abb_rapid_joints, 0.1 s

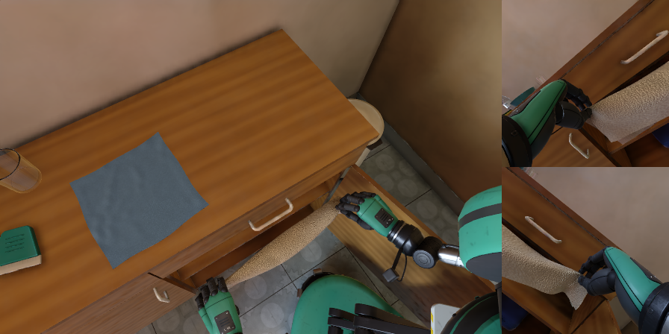R joints -60 -2 10 117 47 30 -28, 198 -362 691, 54 -32 -78, 67 -40 63, 0, tips 17 42 123, 23 58 126, 4 55 126, -13 49 122, -28 51 110. L joints 29 24 -64 85 -12 -5 43, 469 -90 687, 36 -44 -82, -52 64 -57, 0, tips 17 -44 121, 23 -59 126, 4 -59 126, -12 -51 122, -28 -54 109. Torso joints 233. Camera 372 -41 1518, 11 -42 -90, -97 -24 -1
T_ROB_R: MoveAbsJ [-59.7,-2.4,9.7,116.7,47.2,30.4,-27.7], vmax, fine, tool0;
T_ROB_R: g_MoveTo 0.0;
T_ROB_R: Set_thumb [17.5,41.7,122.7];
T_ROB_R: Set_index [22.8,58.1,126.2];
T_ROB_R: Set_middle [3.5,54.7,125.7];
T_ROB_R: Set_ring [-12.6,49.0,122.2];
T_ROB_R: Set_little [-28.0,50.9,109.5];
T_ROB_L: MoveAbsJ [29.2,23.8,-64.1,85.1,-12.1,-5.2,43.5], vmax, fine, tool0;
T_ROB_L: g_MoveTo 0.0;
T_ROB_L: Set_thumb [17.3,-43.9,121.4];
T_ROB_L: Set_index [23.0,-58.9,126.0];
T_ROB_L: Set_middle [3.8,-58.8,126.3];
T_ROB_L: Set_ring [-12.5,-51.1,121.9];
T_ROB_L: Set_little [-27.6,-53.6,109.0];
Set_torso [232.7];

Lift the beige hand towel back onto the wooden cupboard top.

T_ROB_R: MoveAbsJ [-59.7,-2.3,9.7,116.7,47.2,30.5,-27.7], vmax, fine, tool0;
T_ROB_R: Set_thumb [19.2,68.7,108.9];
T_ROB_R: Set_index [19.3,38.0,117.8];
T_ROB_R: Set_middle [4.5,44.9,120.8];
T_ROB_R: Set_ring [-12.6,48.6,122.0];
T_ROB_R: Set_little [-27.9,50.8,109.5];
T_ROB_L: MoveAbsJ [29.2,23.9,-64.1,85.3,-12.1,-5.3,43.5], vmax, fine, tool0;
T_ROB_L: Set_thumb [18.4,-66.3,110.2];
T_ROB_L: Set_index [19.9,-39.7,117.7];
T_ROB_L: Set_middle [4.1,-48.3,121.6];
T_ROB_L: Set_ring [-12.5,-51.7,121.8];
T_ROB_L: Set_little [-27.5,-53.8,109.0];
